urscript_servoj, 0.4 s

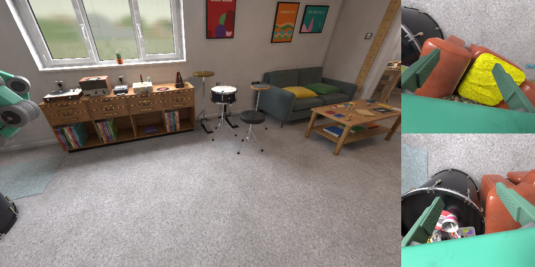R joints 8 -53 56 95 42 -122 34, 292 -277 265, 0 0 -100, 0 100 0, 104. L joints -37 -32 73 70 57 -144 94, 329 -15 369, 0 0 -100, 0 100 0, 104. Torso joints 305. Base. Camera -83 1377 899, -64 -57 -51, -66 75 -2
servoj([0.1389, -0.9203, 0.9732, 1.6625, 0.7302, -2.1266, 0.5927]) # right
rq_move(0) # right
servoj([-0.6519, -0.5583, 1.2757, 1.2164, 0.9917, -2.5070, 1.6427]) # left
rq_move(0) # left
set_torso([0.305])
set_base([0.000, 0.000, 0.0000])

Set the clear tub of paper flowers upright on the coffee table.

servoj([0.1370, -0.9203, 0.9728, 1.6630, 0.7314, -2.1237, 0.5935]) # right
servoj([-0.6507, -0.5579, 1.2764, 1.2152, 0.9912, -2.5100, 1.6425]) # left
set_base([-0.012, -0.070, 0.2330])
